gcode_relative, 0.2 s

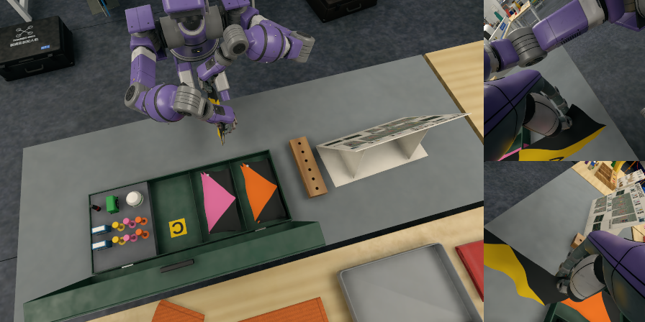R 567 2 203, 0 -10 -100, 1 100 -10, 0, tips 15 45 122, 22 56 125, 4 60 123, -13 54 122. L 380 5 205, 0 0 -100, 1 100 0, 0, tips 17 -47 122, 21 -62 124, 3 -52 126, -13 -54 121. Base. Camera 1043 -44 1022, -37 9 -93, 28 96 -2

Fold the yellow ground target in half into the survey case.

G4 P0
